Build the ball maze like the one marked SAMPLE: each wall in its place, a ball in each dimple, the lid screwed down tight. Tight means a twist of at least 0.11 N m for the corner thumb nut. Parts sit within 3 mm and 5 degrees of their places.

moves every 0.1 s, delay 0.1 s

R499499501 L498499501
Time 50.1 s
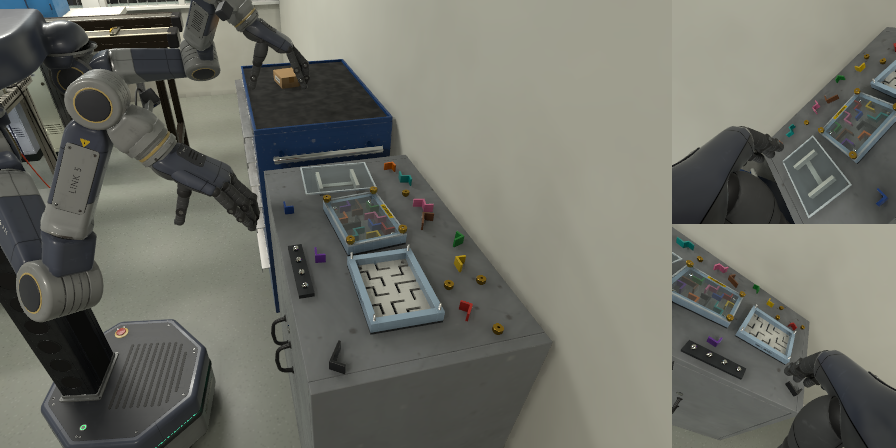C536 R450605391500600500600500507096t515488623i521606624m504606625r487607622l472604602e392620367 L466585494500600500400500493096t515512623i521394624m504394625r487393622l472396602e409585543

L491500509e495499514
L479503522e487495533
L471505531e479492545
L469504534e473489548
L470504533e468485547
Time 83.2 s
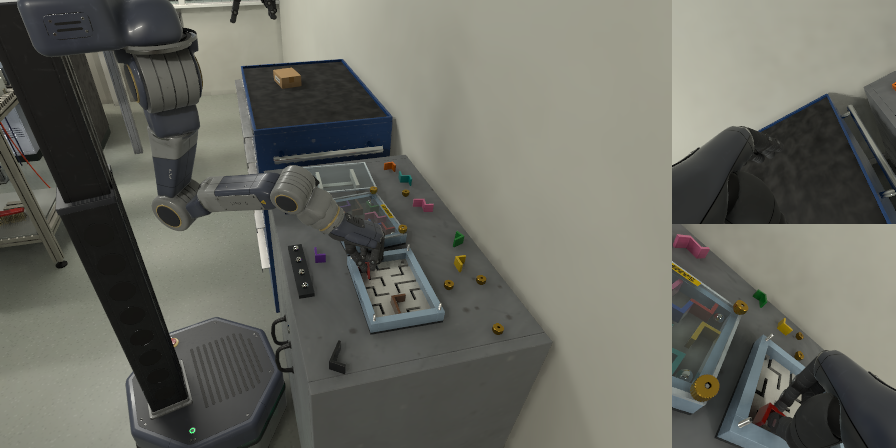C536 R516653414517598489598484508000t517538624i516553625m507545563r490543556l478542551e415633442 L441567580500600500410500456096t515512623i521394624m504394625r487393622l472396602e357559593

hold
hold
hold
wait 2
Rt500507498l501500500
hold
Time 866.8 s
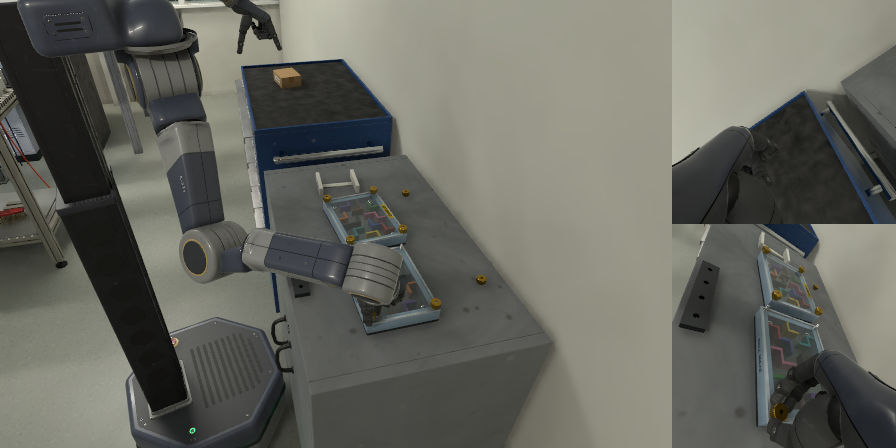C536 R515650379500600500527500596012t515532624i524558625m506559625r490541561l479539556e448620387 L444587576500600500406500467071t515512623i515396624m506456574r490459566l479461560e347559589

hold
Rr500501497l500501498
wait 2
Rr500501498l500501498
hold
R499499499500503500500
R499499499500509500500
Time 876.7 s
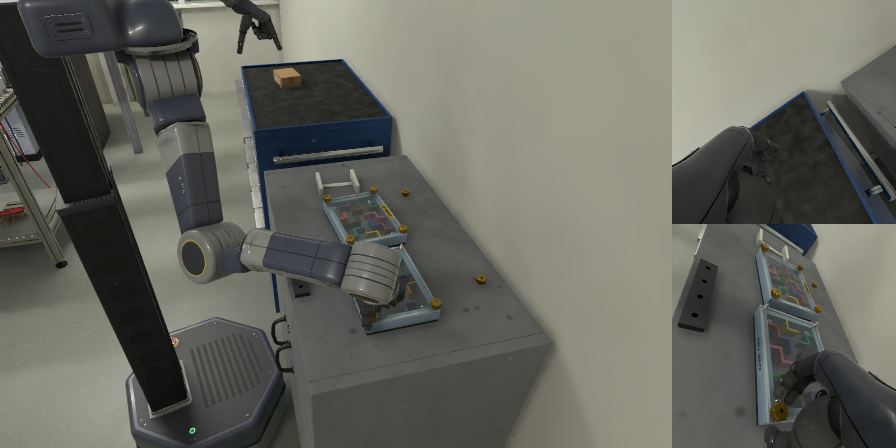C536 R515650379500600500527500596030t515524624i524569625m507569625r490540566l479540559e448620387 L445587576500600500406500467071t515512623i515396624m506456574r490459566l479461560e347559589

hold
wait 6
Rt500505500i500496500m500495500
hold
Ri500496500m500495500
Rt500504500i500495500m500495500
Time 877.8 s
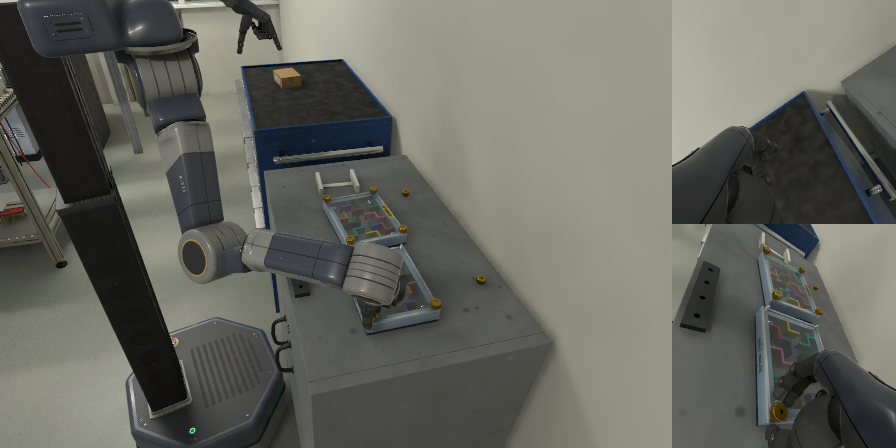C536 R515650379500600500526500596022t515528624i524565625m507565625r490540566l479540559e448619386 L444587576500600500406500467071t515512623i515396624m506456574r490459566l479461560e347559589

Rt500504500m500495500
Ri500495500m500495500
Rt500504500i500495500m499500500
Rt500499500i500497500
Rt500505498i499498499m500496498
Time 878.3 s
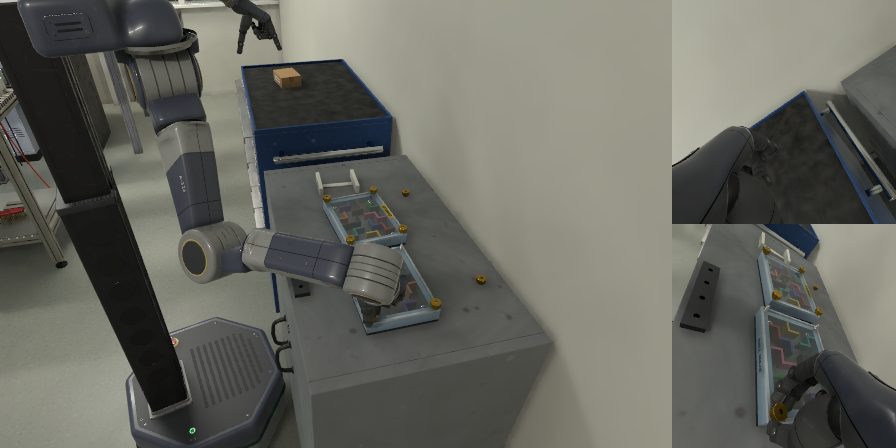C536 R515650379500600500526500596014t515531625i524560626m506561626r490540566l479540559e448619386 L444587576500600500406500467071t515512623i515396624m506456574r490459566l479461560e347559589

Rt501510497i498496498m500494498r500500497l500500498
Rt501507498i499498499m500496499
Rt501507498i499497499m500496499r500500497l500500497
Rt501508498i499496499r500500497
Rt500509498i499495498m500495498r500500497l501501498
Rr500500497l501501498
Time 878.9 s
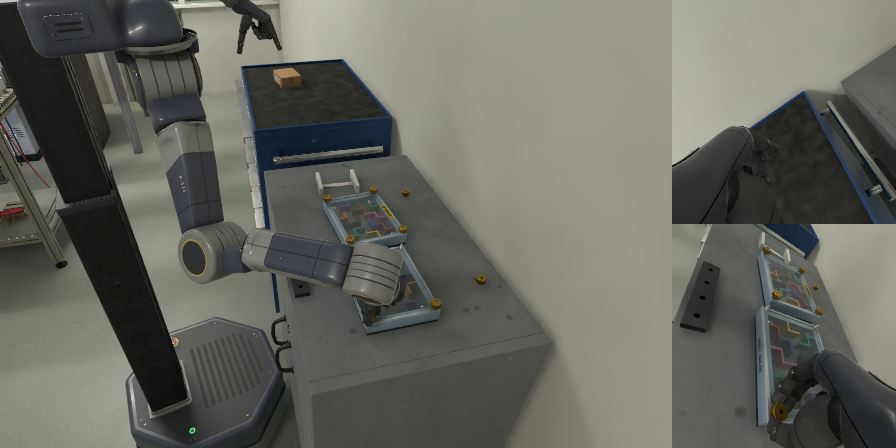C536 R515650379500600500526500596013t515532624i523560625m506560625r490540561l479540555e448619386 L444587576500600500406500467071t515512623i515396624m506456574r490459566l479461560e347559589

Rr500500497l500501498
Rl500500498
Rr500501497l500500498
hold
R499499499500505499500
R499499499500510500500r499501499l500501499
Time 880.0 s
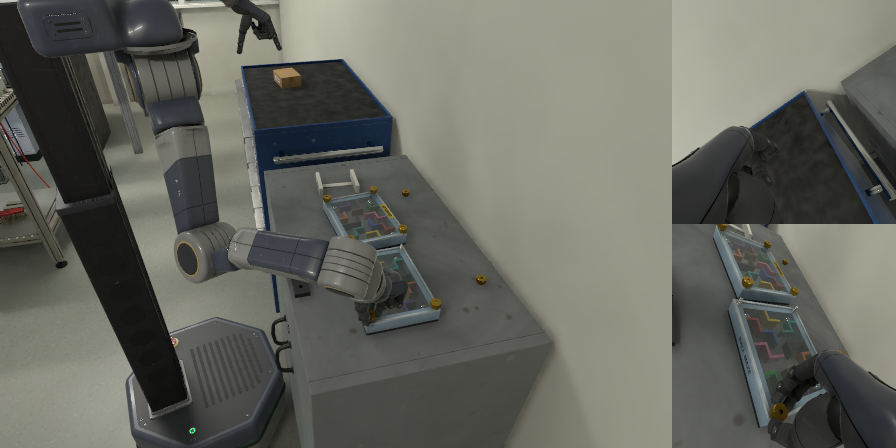C536 R515650379500600500561500579012t514532624i524560625m506560625r490543556l478542551e442626395 L444587576500600500406500467071t515512623i515396624m506456574r490459566l479461560e347559589

R499500500500525500500
R499499500500525500500
R499499500500526500500t502509497
R499499500500526499500
R499499500500525499500
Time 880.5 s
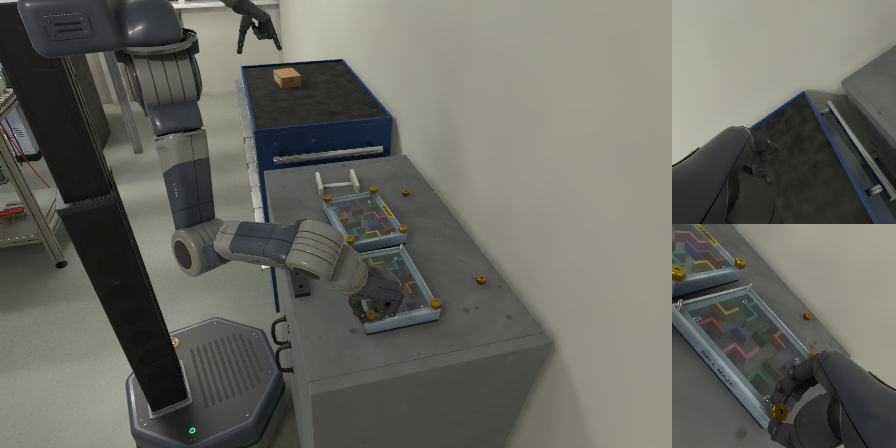C536 R515650379500600500592500540012t515532624i524560625m506560625r490543556l478542551e436632407 L444587576500600500406500467071t515512623i515396624m506456574r490459566l479461560e347559589

R500500500500525500500
R500500500499526500500
R499499500499526500500t503511497i499496499m499494497
R499499500500526500500t502510498i499497499m499495498
R499500499500526500500t502509498
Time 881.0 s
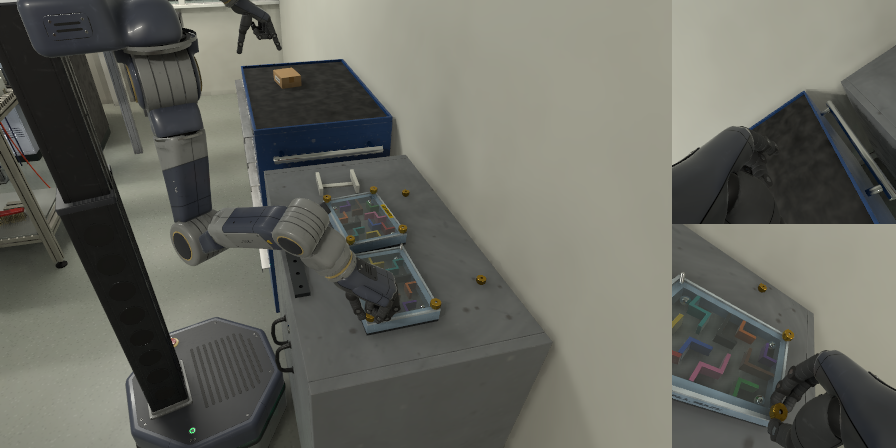C536 R515650379500600500600500492012t515532624i524560625m506560625r490543556l478542551e432634417 L444587576500600500406500467071t515512623i515396624m506456574r490459566l479461560e347559589

R499500499500525500500
R500499499500525500500
R500500499500526500500
R499500499500526500500
R499500499500526500500t501511497i499495499
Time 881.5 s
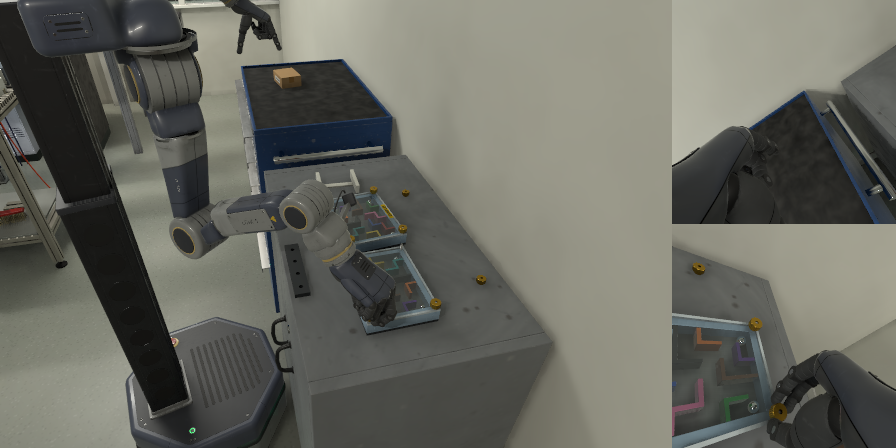C536 R515650379500600500584500446012t516532624i524560625m506559625r490543556l478542551e430635421 L444587576500600500406500467071t515512623i515396624m506456574r490459566l479461560e347559589

R500500499500526500500t501509497i499496499
R500500499500526500500
R499500499500526500500t501511497
R499500499500526500500t501510497
R500500499501526500500t501509497
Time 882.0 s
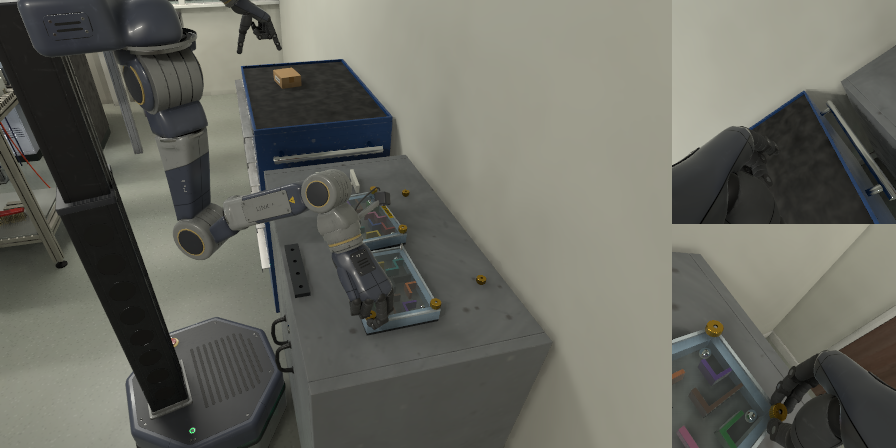C536 R515650379500600500553499415012t516532624i524560625m506559625r490543556l478542551e433635420 L444587576500600500406500467071t515512623i515396624m506456574r490459566l479461560e347559589

R500499499501526500500
R499499499500526500500t501510497
R499500499500525500500t501511497i499495498m500495498
R499500499500521500500t501510497i499496498m500496498
R499500499500516500500
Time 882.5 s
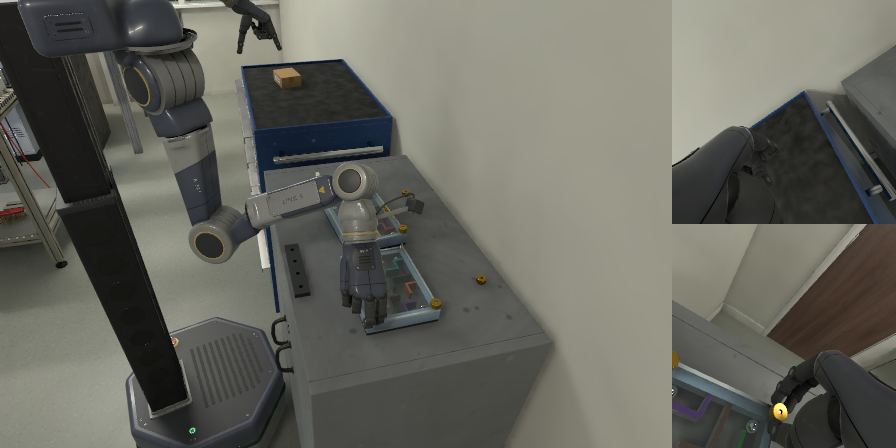C536 R515650379500600500506500400012t515532624i524559625m506559625r490543556l478542551e442633415 L444587576500600500406500467071t515512623i515396624m506456574r490459566l479461560e347559589

R499500499501509500500i499497499
Rt501509498
hold
hold
hold
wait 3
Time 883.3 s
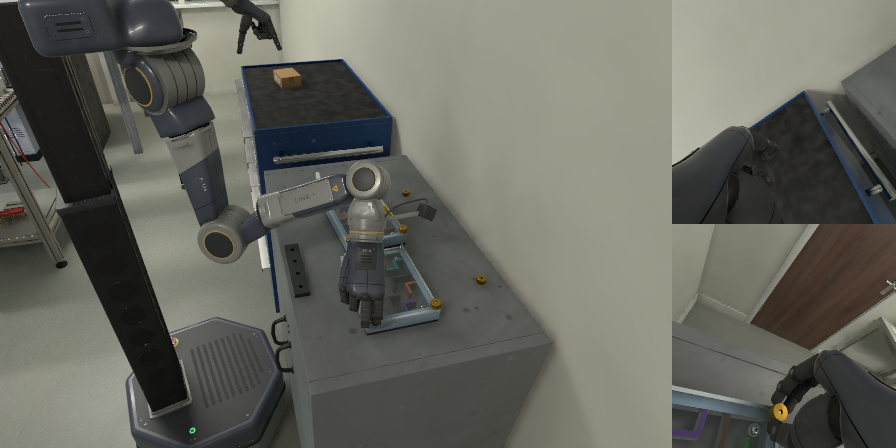C536 R515650379500600500491500400012t515532624i524560625m506559625r490543556l478542551e446632414 L444587576500600500406500467071t515512623i515396624m506456574r490459566l479461560e347559589

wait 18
Rt500509497i500497499
hold
hold
hold
hold
hold
R499500498
Rt500507498m500498499
R499500499t500502500i500499500m500499500
Rt500499500i500501500m500501500
Rt500498500i500503500m500502500
Rt500497500i500504500m500504500
Rt500496500i500505500m500506500
Rt500495500i500506500m500508500r500499502l500498504
Rt500497500r500498506l500499503
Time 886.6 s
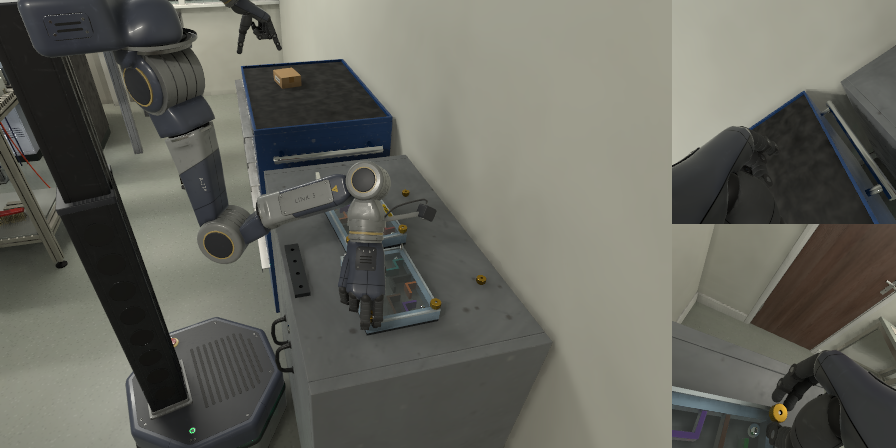C536 R515650379500600500491500400022t515527624i524565625m506564625r490543556l478542551e446632414 L444587576500600500406500467071t515512623i515396624m506456574r490459566l479461560e347559589

Rr500498504l500498506
Ri500502500m501501500r500498506
Rr500499505l501499504
hold
Rr500500502
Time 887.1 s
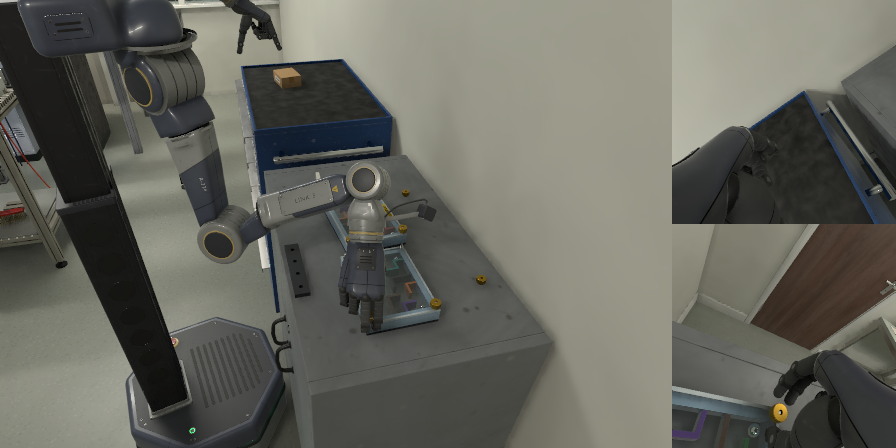C536 R515650379500600500491500400029t515525624i524569625m506569625r490540564l479539558e446632414 L444587576500600500406500467071t515512623i515396624m506456574r490459566l479461560e347559589

Rr500500501l500500501
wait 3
R499500499500495500500
R499500499500486500500
R499500499500470500500
R499500499500457500500
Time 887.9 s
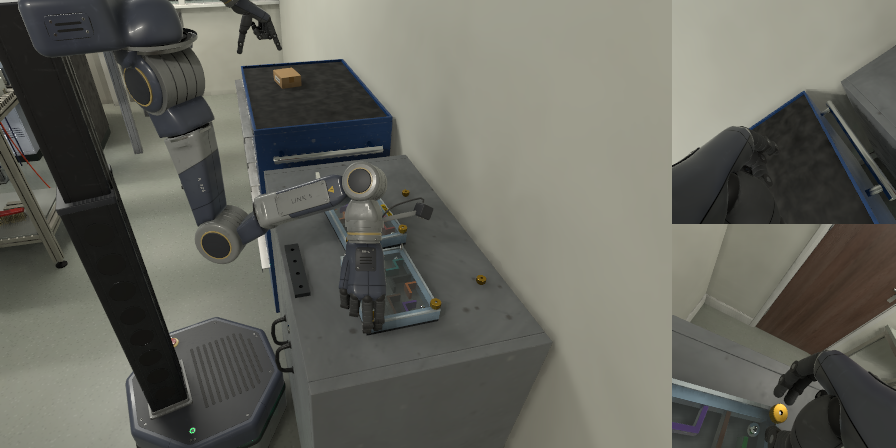C536 R515650379500600500507500400029t515525624i524569625m507569625r490540566l479539560e441633416 L445587576500600500406500467071t515512623i515396624m506456574r490459566l479461560e347559589

R498499499500454500500
R499498500500455499500
R500499500500456499500
R499500499500457499500
R499500499500457499500e498499494
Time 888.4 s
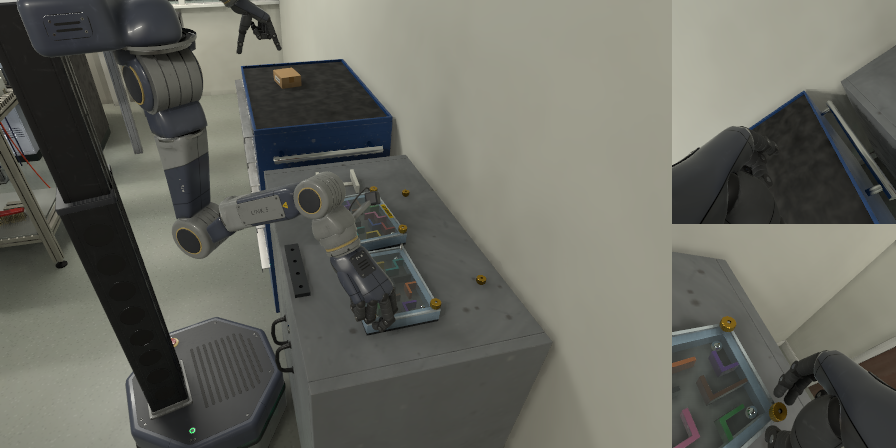C536 R515650379499600500580501439029t515525624i524569625m507569625r490540566l479539560e431635422 L444587576500600500406500467071t515512623i515396624m506456574r490459566l479461560e347559589

R499500499500456500500e503498485
R499500499500456500500e508496479
R500500499500457500500e512495474
R499500499500457500500e513493469
R499500500501456500500
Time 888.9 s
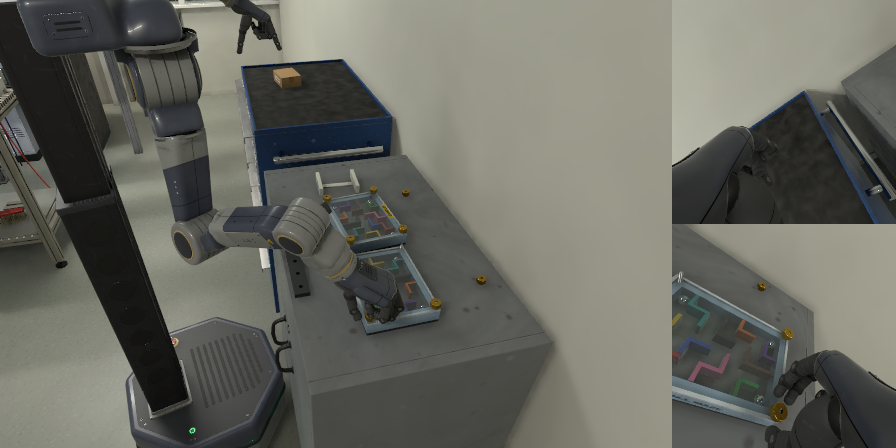C536 R515650379500600499599501517029t515525624i524569625m507569625r490540566l479539560e435633410 L444587576500600500406500467071t515512623i515396624m506456574r490459566l479461560e347559589

R499500500501456500500
R499500499500457500500
R499500499500457500500
R499499500500459500500
R499499500501466500500
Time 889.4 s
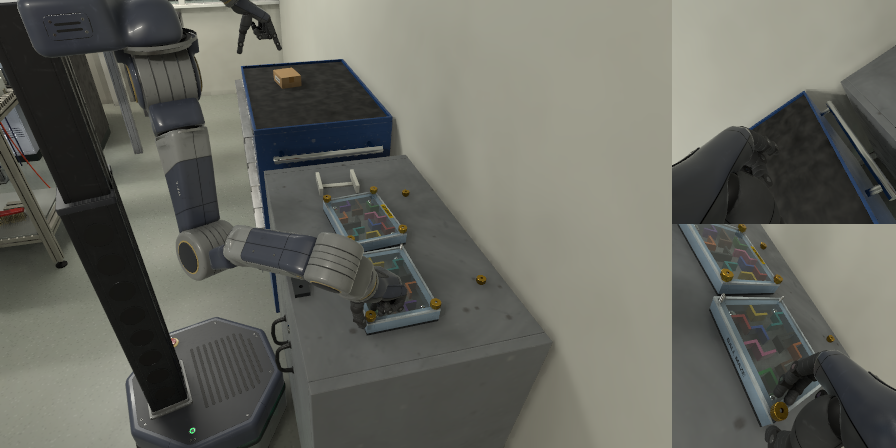C536 R515650379500600499554501584029t515525624i524569625m507569625r490540566l479539560e445624392 L444587576500600500406500467071t515512623i515396624m506456574r490459566l479461560e347559589

R499499499501476500500
R499499499500487500500
hold
hold
hold
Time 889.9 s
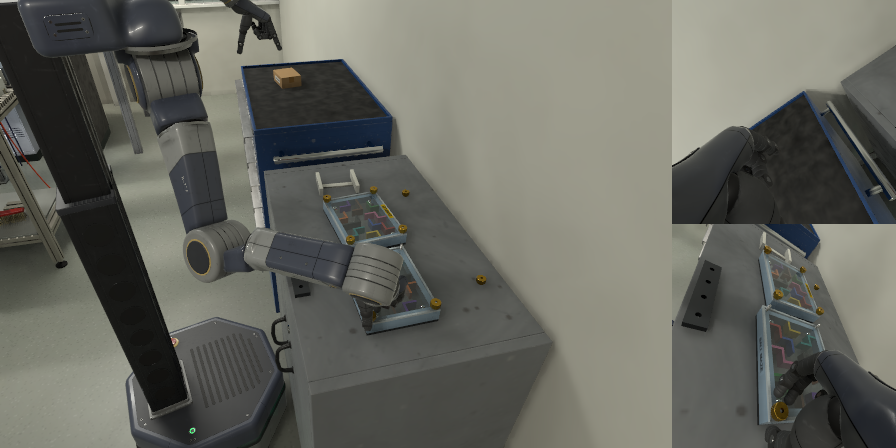C536 R515650379500600500526500597029t515525624i524569625m507569625r490540566l479539560e449620388 L445587576500600500406500467071t515512623i515396624m506456574r490459566l479461560e347559589

hold
R500500501
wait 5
R499499500
hold
Ri500501500
Rt500504500i500497500m500496500
hold
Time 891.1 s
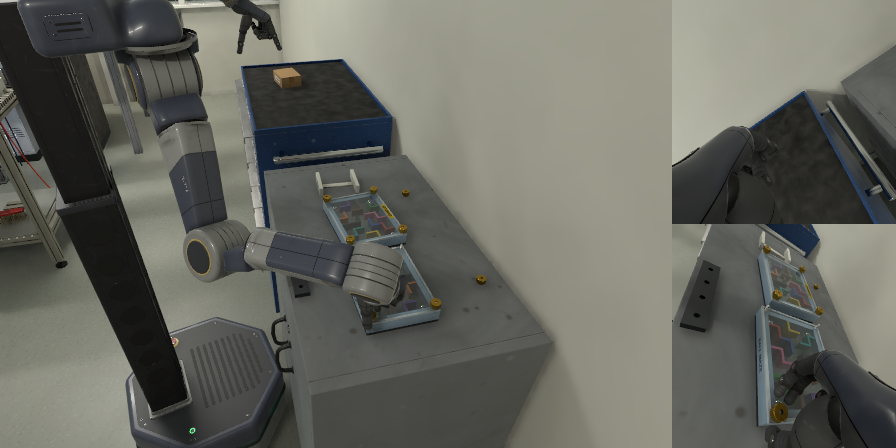C536 R515650379500600500526500596029t515525624i524570625m507569625r490540566l479539560e449620388 L444587576500600500406500467071t515512623i515396624m506456574r490459566l479461560e347559589

Rt500504500m500496500
Rt500504500i500497500m500496500
Rt500504500i500497500m500496500
Ri500497500m500496500
Rt500499500i500497500m500496500
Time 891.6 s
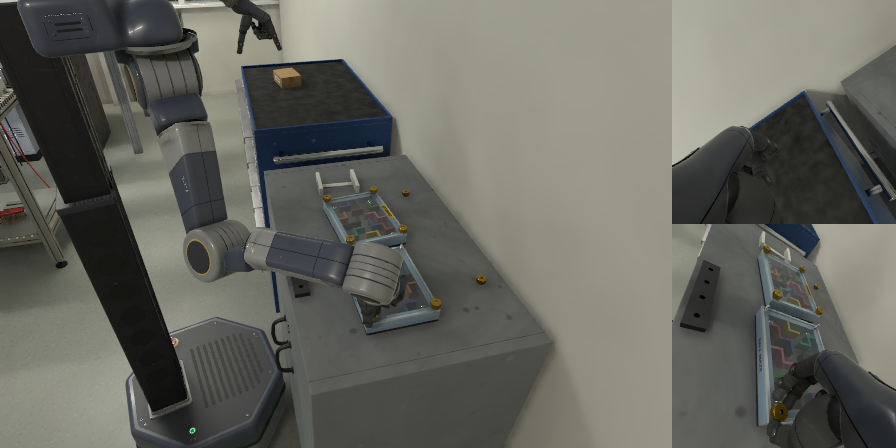C536 R515650379500600500526500596017t515531624i524564625m507562625r490540566l479539560e449620388 L444587576500600500406500467071t515512623i515396624m506456574r490459566l479461560e347559589

Ri500497500m499500500
Ri500497501m500501500
Ri500496501
Ri500495500
Ri500493499
Rt501504500i499497499m500498500
Rt501508498i498496498m499496498r500500498l500501498
